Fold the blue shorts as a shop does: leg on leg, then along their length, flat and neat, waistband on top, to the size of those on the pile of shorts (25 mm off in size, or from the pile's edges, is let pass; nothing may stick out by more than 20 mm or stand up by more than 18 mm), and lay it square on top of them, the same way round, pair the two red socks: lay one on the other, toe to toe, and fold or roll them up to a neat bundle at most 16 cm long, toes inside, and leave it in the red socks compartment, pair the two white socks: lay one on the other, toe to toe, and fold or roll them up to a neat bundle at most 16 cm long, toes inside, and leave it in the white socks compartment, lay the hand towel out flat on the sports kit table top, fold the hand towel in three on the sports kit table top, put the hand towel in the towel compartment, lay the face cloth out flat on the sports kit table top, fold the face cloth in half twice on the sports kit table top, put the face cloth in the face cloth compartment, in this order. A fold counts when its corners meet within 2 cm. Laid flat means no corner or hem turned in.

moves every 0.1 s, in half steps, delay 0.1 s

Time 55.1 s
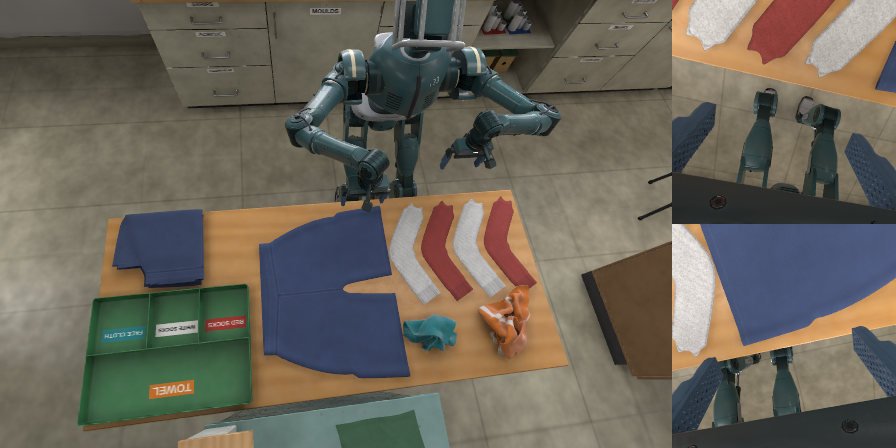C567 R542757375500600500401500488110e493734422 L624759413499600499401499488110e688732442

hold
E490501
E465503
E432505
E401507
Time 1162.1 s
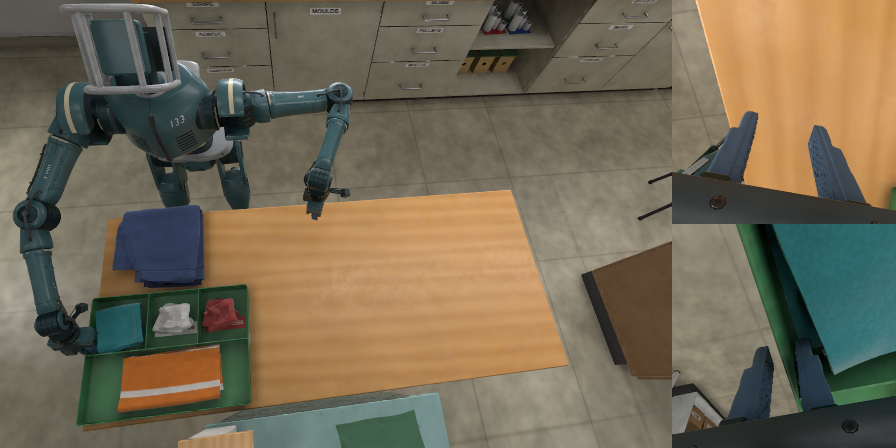C567 R329828267503596472599500512020e311754353 L507789380500600499477499403044e522735454

R497502510504500500500
R497502512
R497504512504500500500
R499502510
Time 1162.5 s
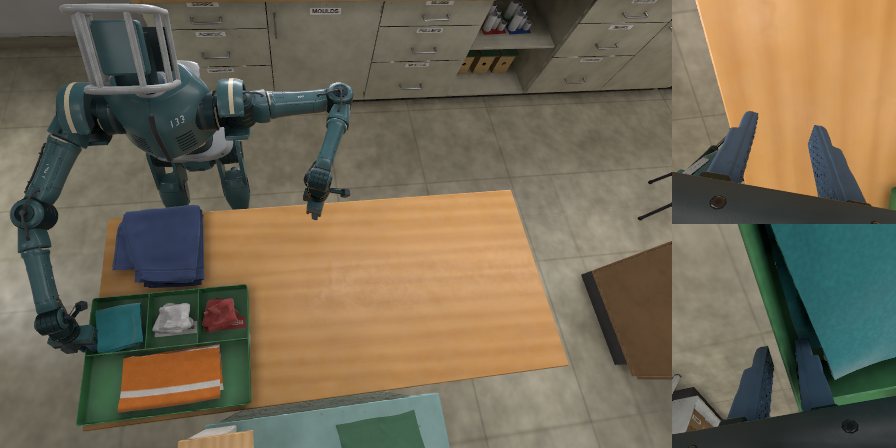C567 R329828269503597474599500512020e309754354 L507789380500600499477499403044e522735454

R499502510504500502500
R497502512504500502500
R497502512504500500500
R497504512504500500500
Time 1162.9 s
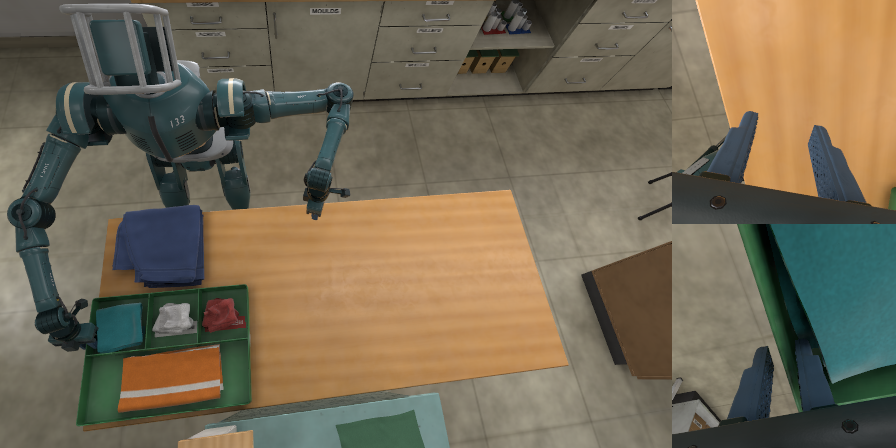C567 R328828272502597476599500512020e307753354 L507789380500600499477499403044e522735454

R499502510504500500500
R499502510504500500500
R499502510504500500500
R499502512504500500500
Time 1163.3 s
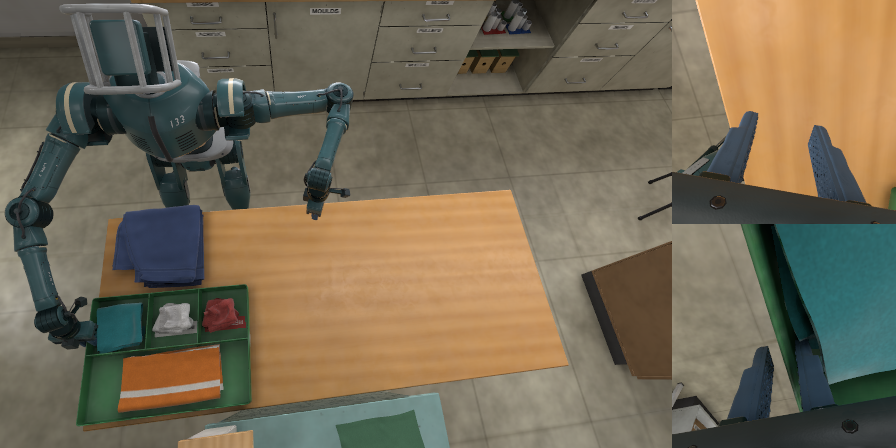C567 R328828274502598479599500512020e306753355 L507789380500600499477499403044e522735454

R497502512
R497502510504500502500
R499502506
R501502506
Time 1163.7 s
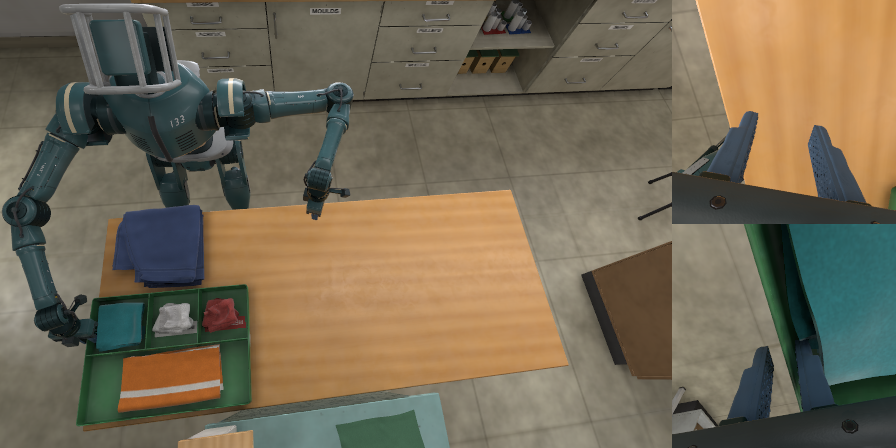C567 R328828276501598481599501512020e304753355 L507789380500600499477499403044e522735454

hold
R500502502502500500500
hold
R500502500
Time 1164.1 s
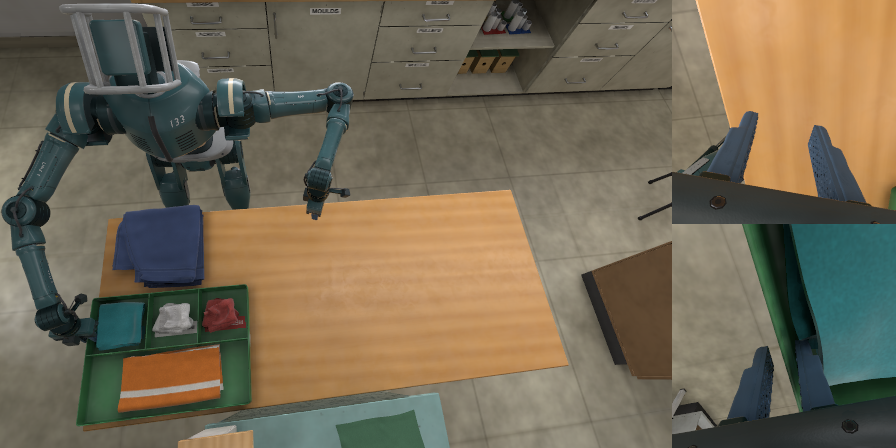C567 R328828277501598482599501512020e304752355 L507789380500600499477499403044e522735454

hold
R500498500
R500488500
R500476500
R500462498
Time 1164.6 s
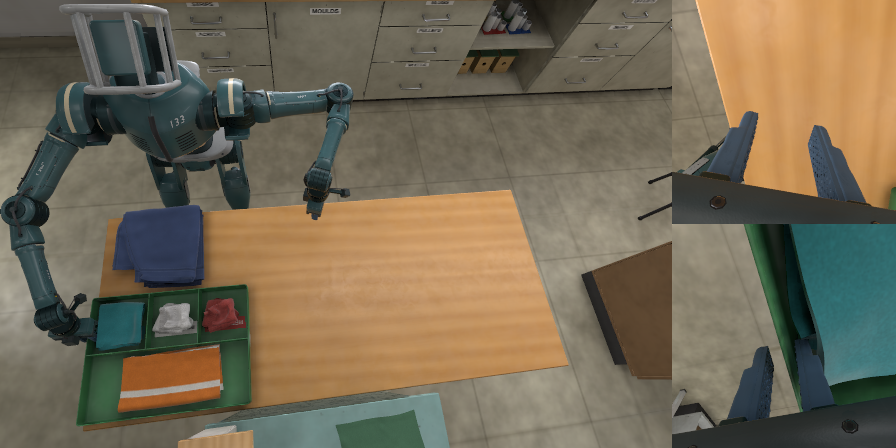C567 R328827277501598482599501512020e304752355 L507789379500600499477499403044e522735454

R500456498
R502460498500498498500
R502466500500502498500
R502472502500510498500
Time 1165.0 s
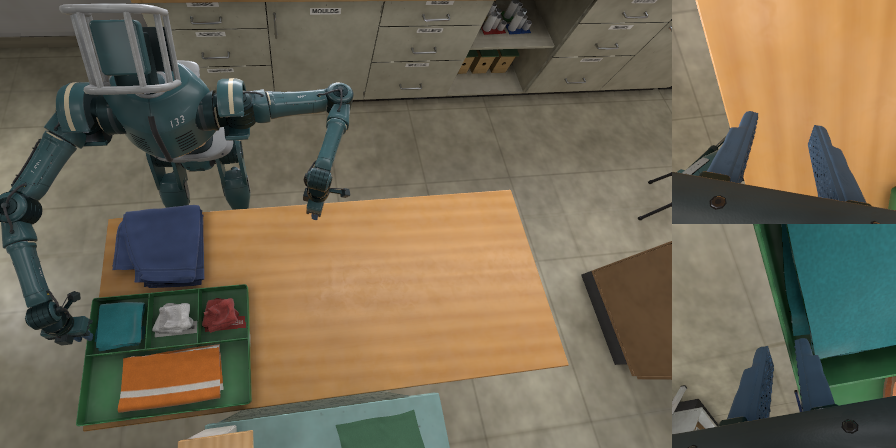C567 R328819276502598482599500512020e301748355 L507789379500600499477499403044e522735454

R502476502502520496500
R506480503504528496500
R510484503504532496500
R516484504504534496500
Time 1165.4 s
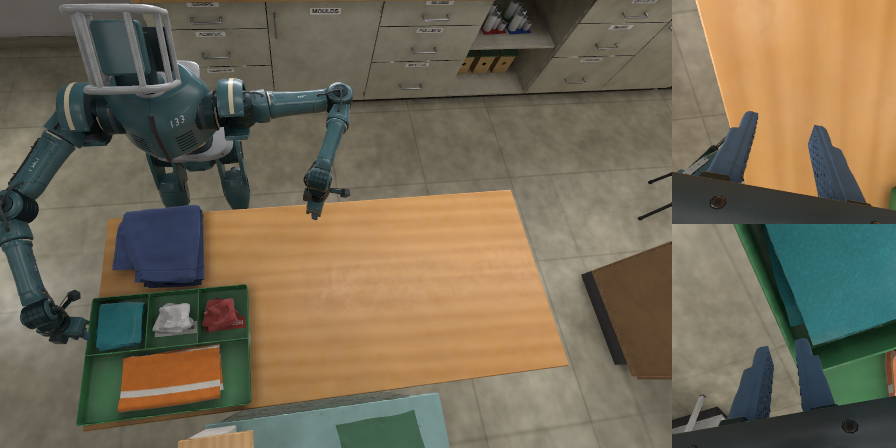C567 R328814277501599484600498496020e300746355 L507789379500600499477499403044e522735454

R519486506505532495500
R521488507505532495500
R522490505504532496500
R522492505504530496500
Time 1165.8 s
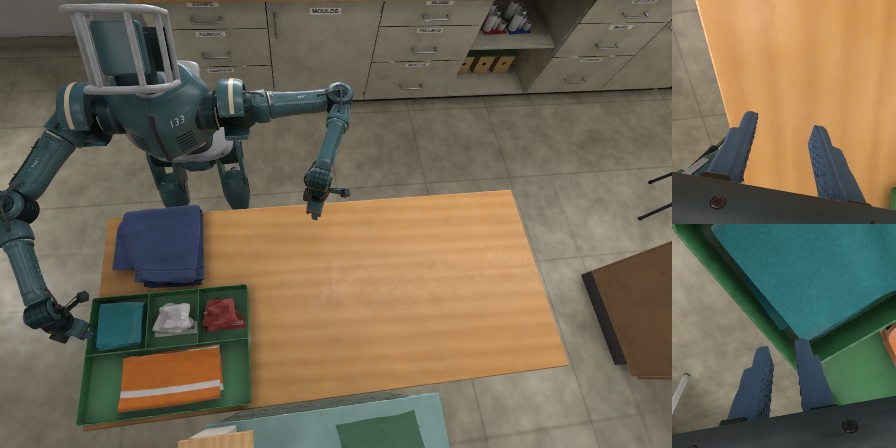C567 R332811278501599487596495472020e302744354 L507789379500600499477499403044e522735454

R520494504504526496500
R516496504502520498500
R512498501502514498500
R508500501500508498500
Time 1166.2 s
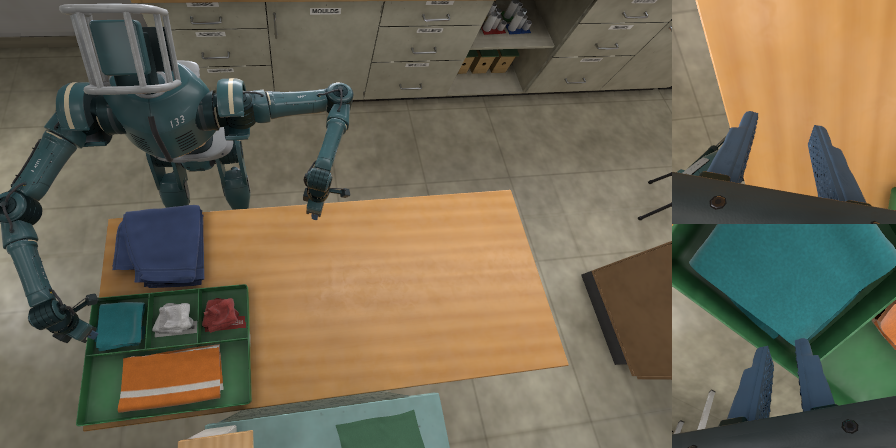C567 R336810279501599489589494456020e304744353 L507789379500600499477499403044e522735454

hold
R500500500500500500500
hold
R500500500
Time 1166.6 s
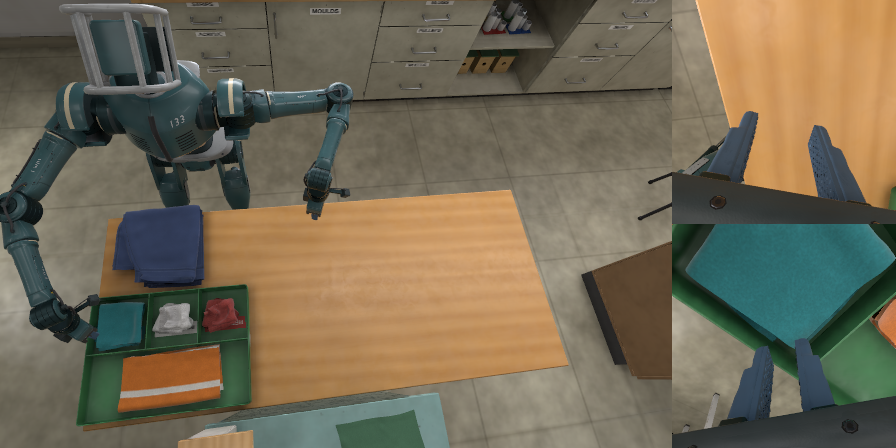C567 R337810279501599489588494453020e305744353 L507789379500600499477499403044e522735454

hold
R496500500 B500500501
R494500501 B500500502
R490500503500502500500 B499500504
R488500503 B499500506
R484500502500504500500 B499500507
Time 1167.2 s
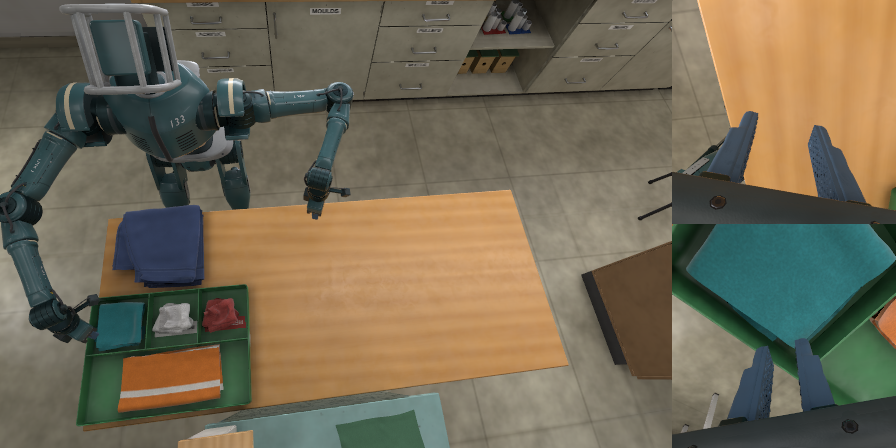C567 R336810279501599489588494454020e304744353 L507789380500600499478499403044e522735455

R481500504500504500500 B499499508
R477502505500504500500 B498499510
R475500507500504500500 B498499512
R471500506500506500500 B498500513
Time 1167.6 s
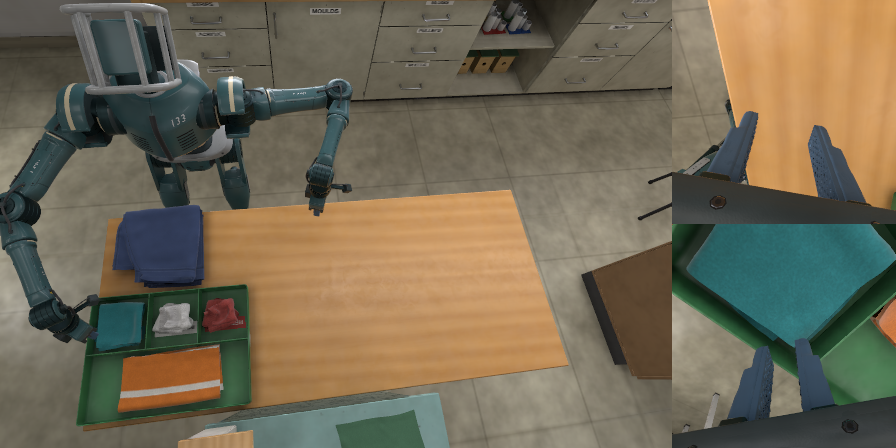C567 R336810279501599489588494453020e303744353 L508789384500600499480499402044e521735459

R469500505500506500500 B498500515
R464500506500506500500 B498500516
R464500508500506500500 B498499517
R460500508500508500500 B497499518
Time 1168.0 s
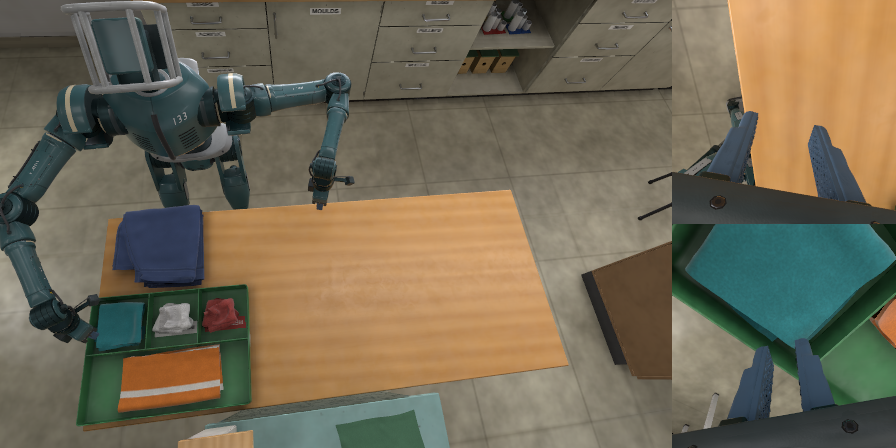C567 R337810279501599489588493454020e302744352 L511789390500600499484499401044e520735465

R460500508502508500500 B497499519
R457500509502508500500 B497499520
R455500510500508500500 B497499521
R452502511500508500500 B497499522
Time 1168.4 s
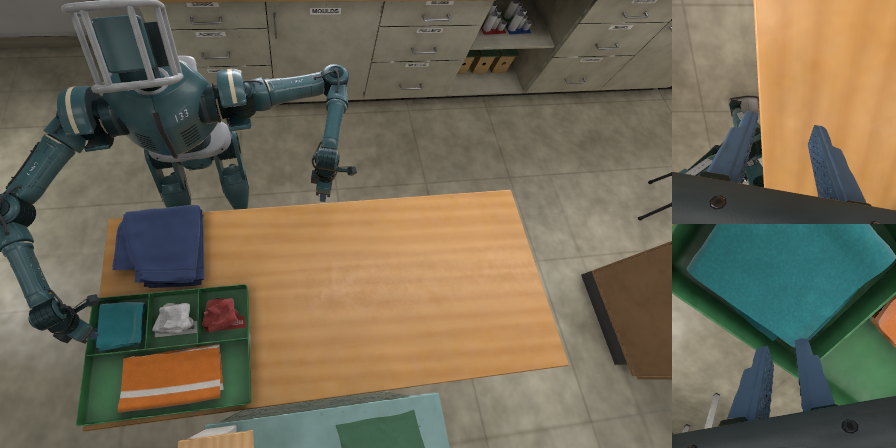C567 R336810279501599489588494453020e301743351 L513789398500600499490499401044e518735474

R450500509500510500500 B497499523
R449500510500510500500 B497499523
R447500509500510500500 B496499524
R448500511500510500500 B496499524
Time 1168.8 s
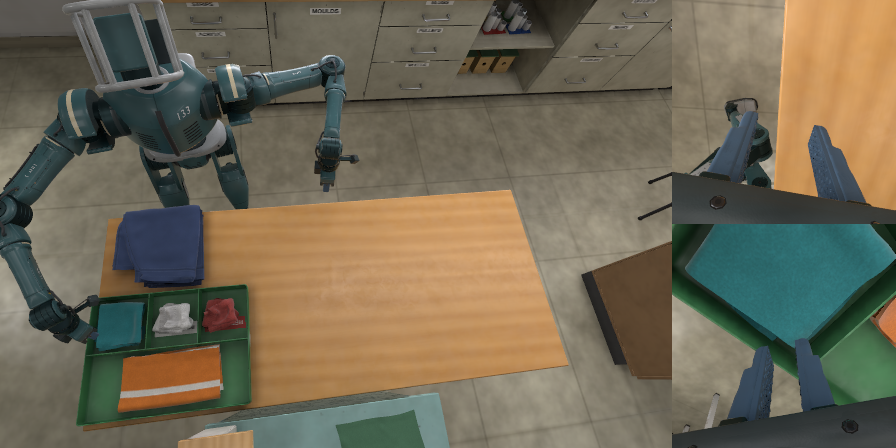C567 R336810279501599489588494453020e299743350 L515789408500600499497499400044e515735484

R447498511500510500500 B496499525
R446500512500510500500 B497499525
R444500511500510500500 B497499525
R446500510500510500500 B496499525
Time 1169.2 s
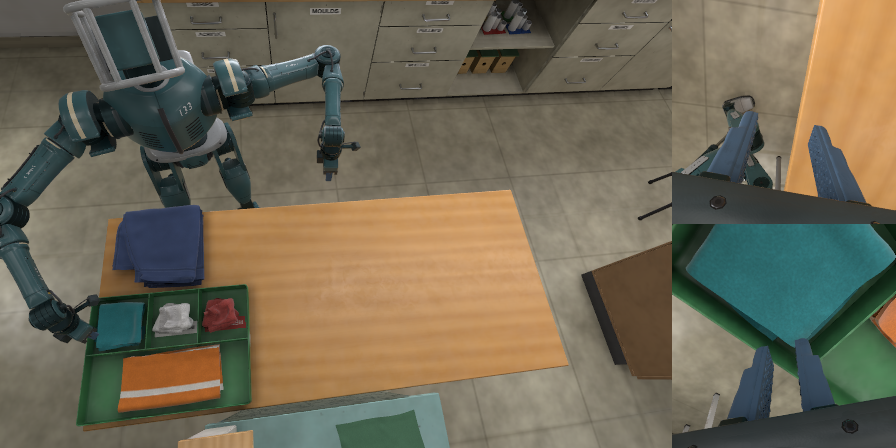C567 R336810279501599489588494453020e298742349 L517789419500600499504499400044e511735495

R445500511500510500500 B496499525
R446500513500510500500 B496499525
R447500510500510500500 B497499525
R448500510500510500500 B497499525
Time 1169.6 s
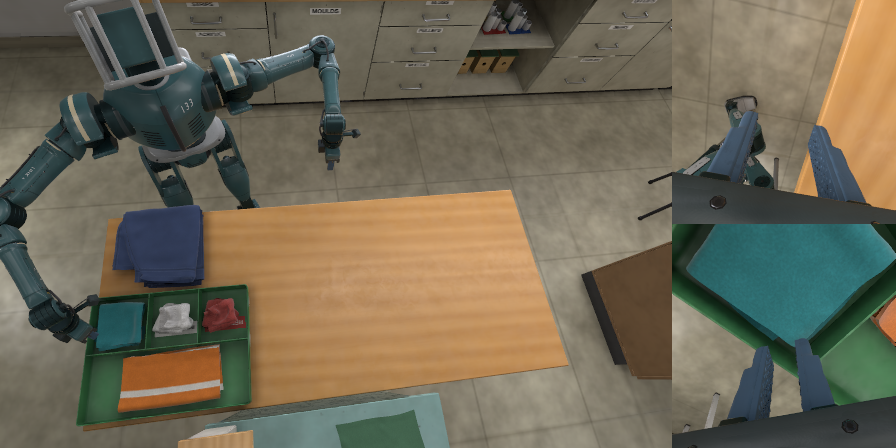C567 R336810279501599489588494453020e297742349 L518789430501600499511499401044e507735505

R447500511500510500500 B497499524
R449500511502508501500 B496499523
R451500509502508501500 B496499523
R453500509500508500500 B497499522
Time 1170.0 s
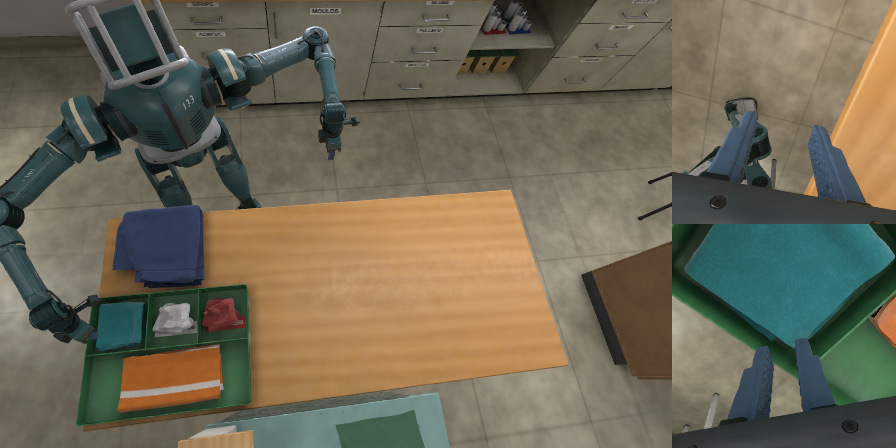C567 R336810279501599489588494453020e296741348 L518789441501600499518499402044e501735515

R453500508500510500500 B497499522
R454502509500508500500 B497499520
R458502509500508500500 B497500520
R460500509500508500500 B497500518
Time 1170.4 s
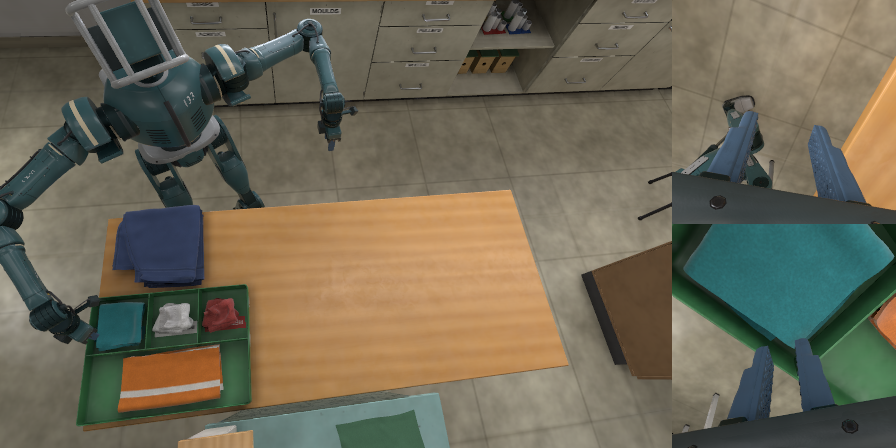C567 R337810279501599489588494453020e296740347 L517789450501600499525499403044e496735523

R464498506500506500500 B497499517
R465500507500506500500 B498499516
R468502506500506500500 B498499515
R472500504500506500500 B498500513
